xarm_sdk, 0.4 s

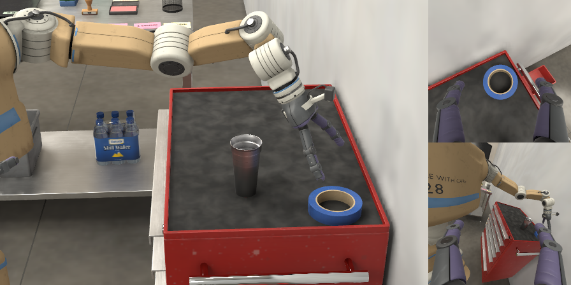R 336 -57 283, -44 88 -16, 81 47 35, 126, tips 0 -74 146, 0 74 147. L 586 577 128, 53 19 -83, 33 -94 0, 126, tips 0 75 146, 0 -74 147. Camera 1274 -491 880, -60 63 -50, 73 68 -1
right.set_servo_cartesian([335.8, -57.0, 282.6, 114.5, -67.5, -176.4])
right.set_gripper_position(850)
right.move_thumb(0.0, -74.4, 146.1)
right.move_index(0.0, 73.6, 146.7)
left.set_servo_cartesian([585.9, 577.0, 127.6, -179.9, -34.4, 19.4])
left.set_gripper_position(850)
left.move_thumb(0.0, 74.5, 146.0)
left.move_index(0.0, -74.0, 146.6)

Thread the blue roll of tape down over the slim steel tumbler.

right.set_servo_cartesian([336.0, -57.0, 282.6, 114.3, -67.4, -176.3])
left.set_servo_cartesian([591.4, 579.0, 89.9, -180.0, -34.2, 16.2])
left.set_gripper_position(807)
left.move_thumb(0.0, 70.5, 147.5)
left.move_index(0.0, -68.0, 148.6)
